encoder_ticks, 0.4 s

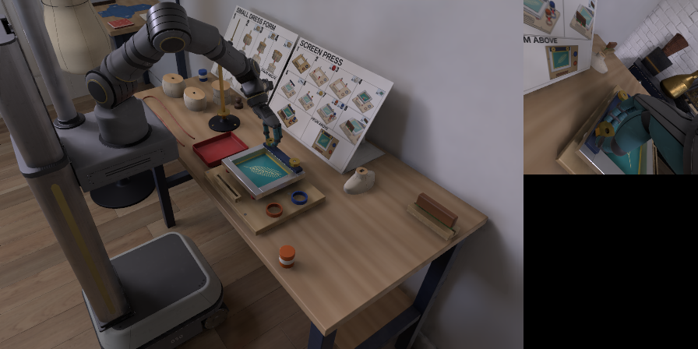R joints 61 46 54 114 91 -67 -49, 437 -200 80, 1 1 -100, 3 -100 -1, 24, tips 12 20 104, 18 56 105, 4 57 105. Torso joints 530. Base. Camera -128 -1003 762, 42 64 -64, 83 -55 0
2746,2569,2661,3341,3088,1285,1492,24,12,20,104,18,56,105,4,57,105,530,0,0,2048

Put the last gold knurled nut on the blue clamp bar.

2588,2742,2592,2950,3422,952,1861,9,13,29,102,17,51,104,4,54,105,531,0,0,2048
